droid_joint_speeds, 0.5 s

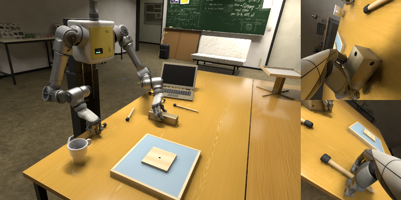R joints -12 17 7 124 24 -75 -5, 442 -401 4, 0 1 -100, 99 10 0, 11, tips 17 31 122, 18 71 124, 7 47 80, -11 43 71. L joints 32 12 -46 89 24 -52 -39, 672 -44 31, 56 6 -82, -10 99 0, 69, tips 11 -7 134, 25 -93 135, 6 -93 135, -11 -95 131. Torso joints 709. Base. Camera 1181 -1027 612, -48 78 -39, 84 54 5

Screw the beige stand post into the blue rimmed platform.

[0.00, 0.00, 0.00, 0.00, 0.00, 0.00, 0.00, 0.98, 0.003, 0.013, 0.000, 0.003, -0.013, 0.000, 0.000, 0.000, 0.000, 0.000, 0.000, 0.000, 0.00, 0.00, 0.00, -0.01, 0.00, 0.00, 0.00, 0.42, 0.001, -0.009, 0.000, 0.000, 0.013, 0.000, -0.001, 0.011, 0.000, 0.000, 0.014, 0.000, 0.000, 0.000, 0.000, 0.000]
